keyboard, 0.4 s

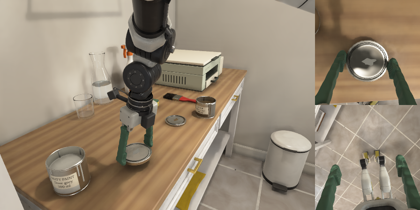R 529 49 480, 0 100 0, 97 0 25, 124. L -76 373 497, -15 98 14, 67 0 75, 96. Camera 415, -1 42 91, 100 3 0

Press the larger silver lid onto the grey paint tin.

L> a33 r74 s17 q7 x14
